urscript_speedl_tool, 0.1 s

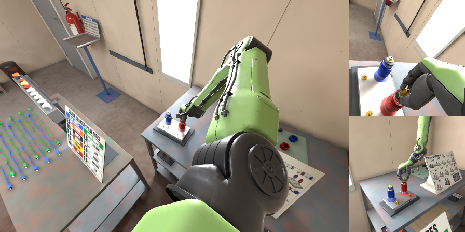R 52 644 522, -6 100 1, -20 -2 98, 13, tips 14 31 124, 24 57 126, 6 59 125, -10 43 57. Base. Head -52 50. Camera 1630, 0 77 64, 100 0 0

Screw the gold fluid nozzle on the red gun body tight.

speedl(in_tool([0.000, 0.000, 0.000, -0.03, 0.11, 0.20]), a=5)
rq_move(255)
set_thumb([0.000, 0.000, 0.000])
set_index([0.000, 0.000, 0.000])
set_middle([0.000, 0.000, 0.000])
set_ring([0.000, 0.000, 0.000])
set_base([0.000, 0.000, 0.00])
set_head([0.00, 0.00])
